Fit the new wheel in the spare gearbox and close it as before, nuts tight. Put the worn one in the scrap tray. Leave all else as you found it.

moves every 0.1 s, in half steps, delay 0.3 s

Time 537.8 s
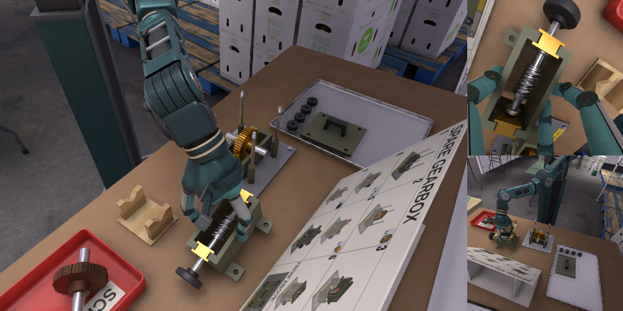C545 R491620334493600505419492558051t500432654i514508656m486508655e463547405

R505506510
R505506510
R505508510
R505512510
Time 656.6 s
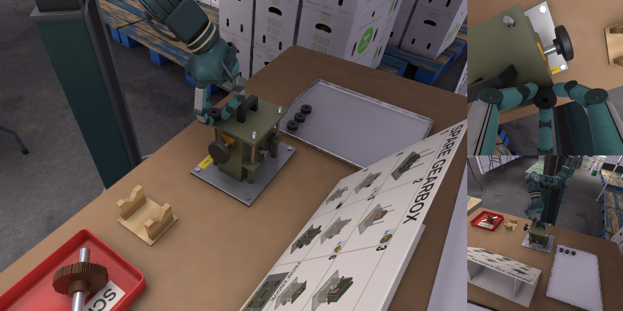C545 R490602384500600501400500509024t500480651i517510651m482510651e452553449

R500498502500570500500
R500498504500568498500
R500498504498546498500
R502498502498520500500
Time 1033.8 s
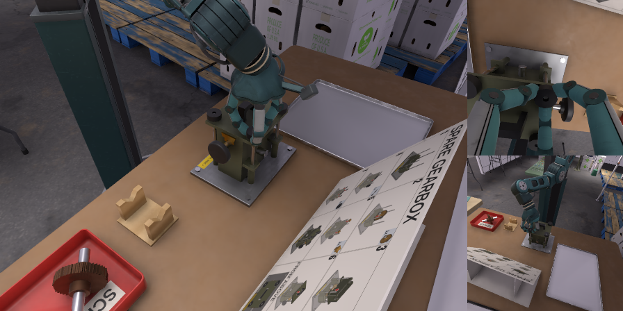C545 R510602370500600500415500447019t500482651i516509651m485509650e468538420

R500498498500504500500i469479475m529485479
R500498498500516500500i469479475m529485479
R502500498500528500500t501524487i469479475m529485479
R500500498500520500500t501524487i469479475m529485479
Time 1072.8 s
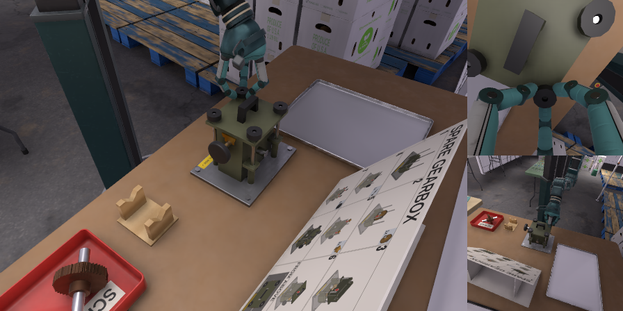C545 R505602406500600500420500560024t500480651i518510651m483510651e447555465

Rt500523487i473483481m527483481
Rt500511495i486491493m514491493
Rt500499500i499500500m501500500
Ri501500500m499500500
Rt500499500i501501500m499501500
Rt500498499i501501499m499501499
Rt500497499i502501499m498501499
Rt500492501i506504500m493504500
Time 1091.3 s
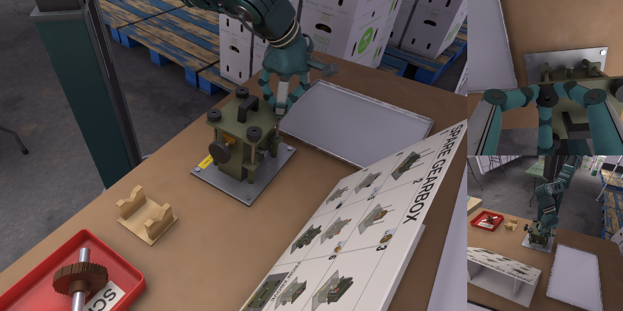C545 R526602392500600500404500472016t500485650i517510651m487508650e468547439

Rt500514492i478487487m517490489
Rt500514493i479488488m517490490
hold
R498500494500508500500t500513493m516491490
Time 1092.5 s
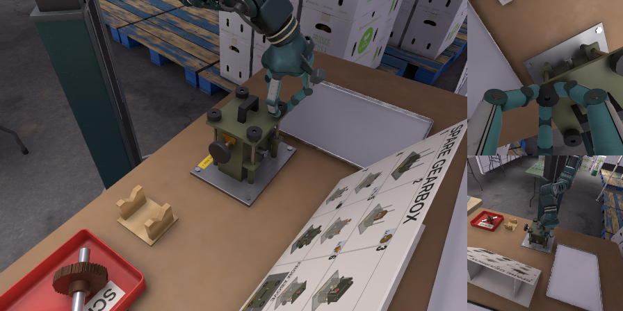C545 R526602392501600500400501505017t500485651i517510652m487508650e466549443

R498500494500508500500t500510495i484491492m512493494
R498500494500522500500
R498500494500530502500i485491492m511493494
R496500494500532502500t500509496
R496500494498526500500i486492493m510494494
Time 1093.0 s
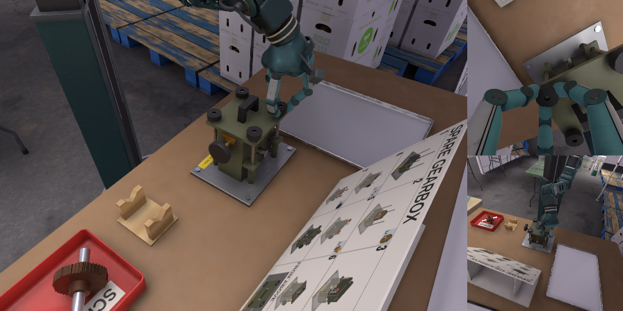C545 R526602392501600500400501510017t500485651i517510652m487508650e465549444

R496500494498514500500
Rt500508496m510494495
hold
Ri487492494
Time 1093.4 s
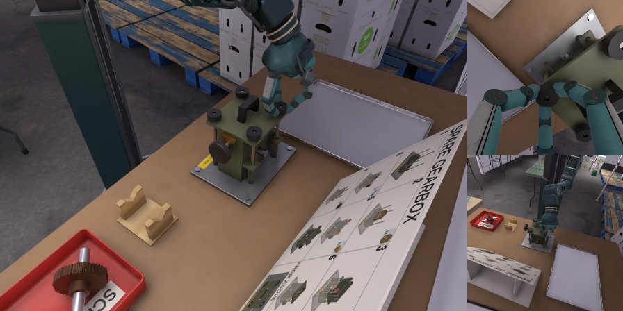C545 R526602392500600500404500529018t500484651i517510652m487508650e465550446

R496500494500508500500m510494495
R496502494500522500500
R496502494498530500500
R494502496498534500500
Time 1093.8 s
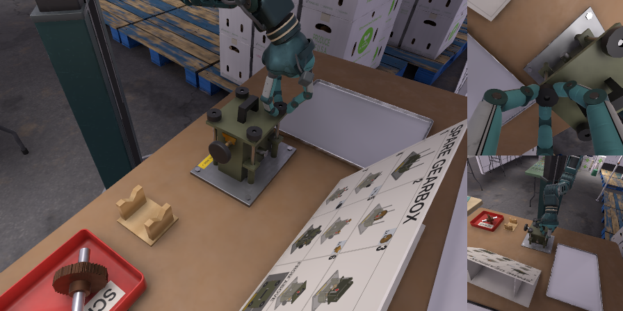C545 R526602392501600500405500531018t500484651i517510652m486508651e465550446

R494502494500526502500m510494495
R494502496500514502500
hold
Ri488493494m510494495
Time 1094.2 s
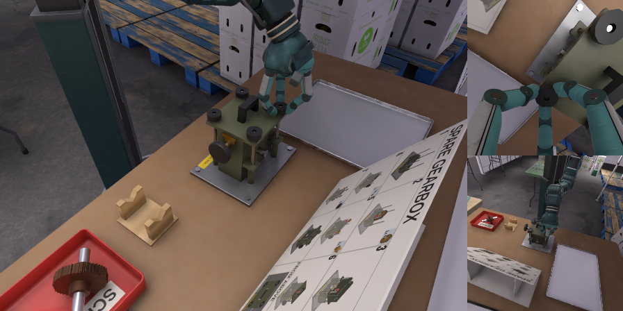C545 R526602391501600500414500550018t500484651i517510652m486508651e465551447

R494502496500500500500m509495495
R496502498t500508496
Rt500508497
Rt500503499i494496497m504497498
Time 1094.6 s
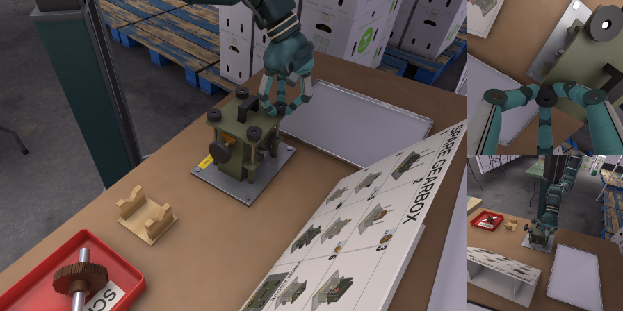C545 R526602391501600500415501552018t500484651i517510652m486508651e465551448

R494502496t500499501i499499500m499500501
Rt500498500i501500500m499501501
Rt500497500i501501500m498501500
Rt500497500i502501500m498501500
Rt500496500i503502500m497502500
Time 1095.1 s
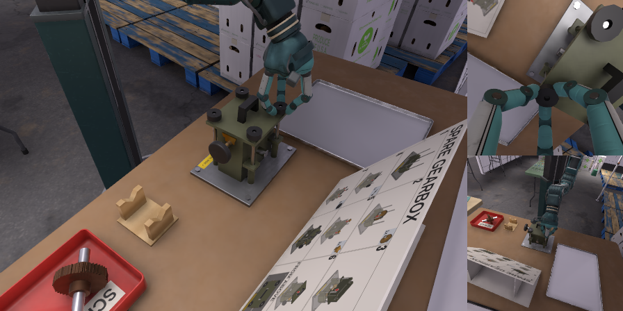C545 R526602391501600500415501552020t500483652i518510652m485509652e464551448

Rt500490500i507504500m492505500
Rt500490500i507504500m492505500
hold
hold
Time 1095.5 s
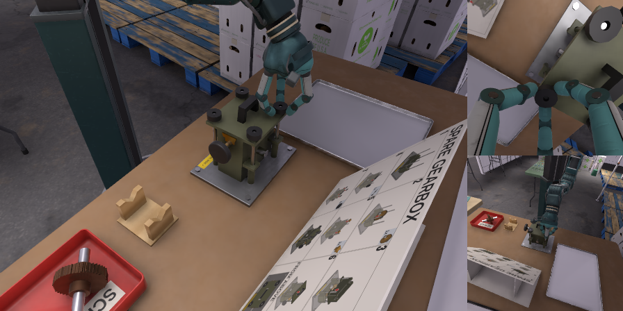C545 R526602391501600500415501552029t500478652i521512652m481511652e464551448

hold
hold
R500502502500492500500
R502502502500480500500
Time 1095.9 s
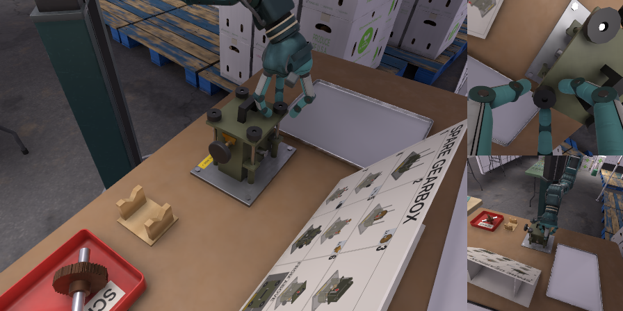C545 R525602391500600500415500552045t500469652i527515652m473515652e464551448

R502502502500456500500
R502502500502422500500
R500502498502402500500
R498502494500398500500
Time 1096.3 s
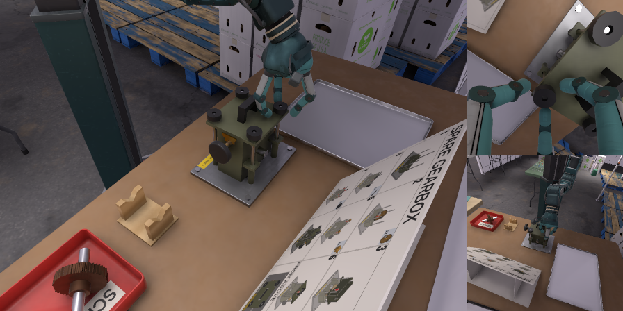C545 R525602391500600499407500536046t500469652i527516652m473516652e465550447

R500502496500402500500
R502502498502410500500
R502502500502434500500
R502502500502470500500
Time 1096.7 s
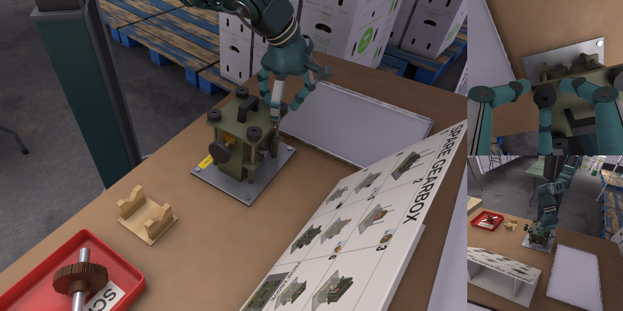C545 R525602391500600499407499464046t500469652i527516652m473516652e469547438

hold
R500500500m499500501
R500500500500500500500
hold
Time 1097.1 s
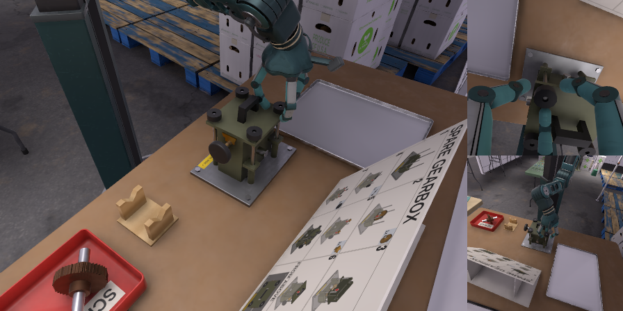C545 R526602391500600500422500438046t500469652i528516653m473516652e472544433

hold
hold
hold
hold
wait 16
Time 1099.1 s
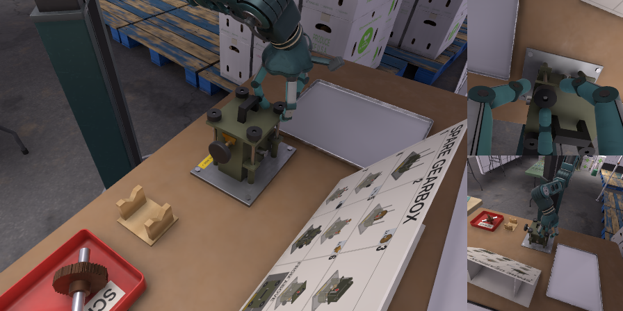C545 R526602391500600500422500438047t500469652i528516653m472516653e472543433

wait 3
Rt500502500i497499500m503499500
Rt500508500i493496500m507496500
Rt500512500i489494500m511494500
Rt500506500i495497500m505497500
Rt500507497i489494495m511494495
Rt500508497i488493495m511494495
R500502500500502500500t500509497i488493495m511494495
R500500502500514500500i489494495m510494496
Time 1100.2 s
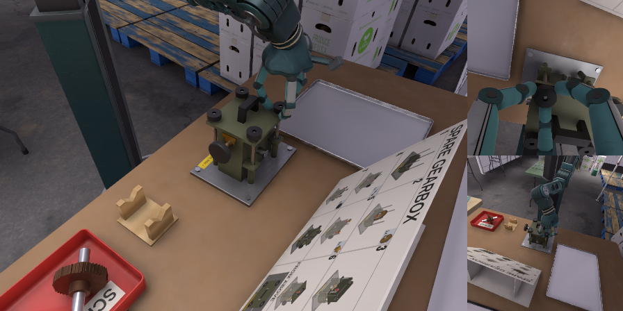C545 R526602391500600500422500438029t500478652i520512653m480512653e472544433

R500498502500526500500t500508497i489494495m511494495
R500500502500530498500t500509496i488493494m512493494
R502500502500530498500t500510495i487492493m512493494
R502500502500520500500t500510495i487492493m512493494
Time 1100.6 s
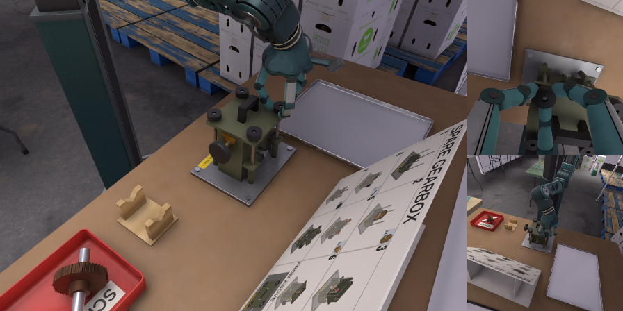C545 R525602391500600500417500444022t500481651i517510651m483510651e471545434

Rt500511495i486492493m513492493
Rt500512495i485491492m514492493
Rt500513494i484491491m515491492
R502498502500502500500t500514493m516490491
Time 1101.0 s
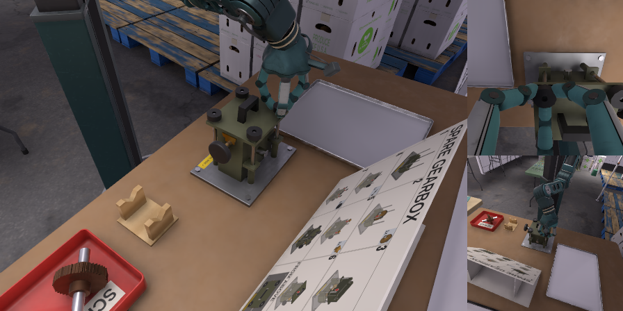C545 R525602391500600500409500458019t500482651i515509651m485509650e469546436

R502500502500514500500t500515493i483490490
R502500502500528500500t500516492i482489489m518489490
R504498502500532500500i480488488m520489488
R502498502500530500500t500517492i479488487m520488488
R502500500498520498500t500516492i477487485m521488487
